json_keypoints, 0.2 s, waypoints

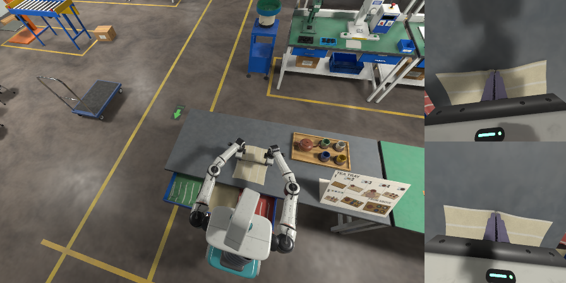R 630 -126 817, 0 5 -100, -100 1 0, 3. L 631 92 816, -1 -5 -100, 100 -1 -1, 3. Base. Camera -78 20 2284, 48 20 -85, 26 -96 -8
{"right": {"points": [629.7, -132.7, 936.5, 640.8, -126.5, 816.7, 618.3, -126.2, 816.7]}, "left": {"points": [631.8, 97.8, 935.5, 642.3, 91.9, 815.6, 619.7, 92.1, 815.7]}, "base": [0.0, 0.0, 0.000]}

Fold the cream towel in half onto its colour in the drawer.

{"right": {"points": [628.7, -131.3, 946.9, 639.8, -125.5, 827.0, 617.9, -125.3, 827.0]}, "left": {"points": [630.7, 99.0, 945.9, 640.1, 93.0, 826.0, 619.4, 93.2, 826.2]}, "base": [-0.2, 0.0, 0.000]}
